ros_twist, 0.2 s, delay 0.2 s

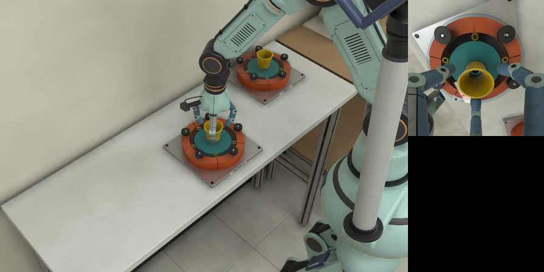R 400 136 933, 0 0 -100, 54 -84 0, 74, tips 0 -45 146, 39 23 146, -39 23 147. Base. Camera -186 945 1932, 42 -55 -72, -79 -61 1

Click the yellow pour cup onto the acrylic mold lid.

twist: {linear: {x: -0.004, y: -0.005, z: 0.045}, angular: {x: 0.00, y: 0.00, z: 0.00}}
gripper: {position: 0.074}
thumb: {thumb_x: 0.000, thumb_y: 0.000, thumb_z: 0.000}
index: {index_x: 0.000, index_y: 0.000, index_z: 0.000}
middle: {middle_x: 0.000, middle_y: 0.000, middle_z: 0.000}
cmd_vel: {linear: {x: 0.000, y: 0.000}, angular: {z: 0.00}}
